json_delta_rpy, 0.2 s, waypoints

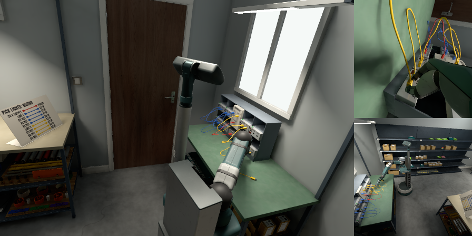R 737 417 76, 84 -13 -53, 13 99 -2, 2, tips 15 36 124, 16 63 126, 6 45 62. Base. Camera -440 -445 918, 45 79 -41, 89 -45 10

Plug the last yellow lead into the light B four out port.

{"arm": {"position": {"x": 3.9, "y": 0.5, "z": -1.3}, "grip": 0.00, "thumb": {"thumb_x": 1.0, "thumb_y": 9.4, "thumb_z": -3.0}, "index": {"index_x": 1.6, "index_y": -11.3, "index_z": -3.2}, "middle": {"middle_x": 0.0, "middle_y": 0.1, "middle_z": 0.4}}}
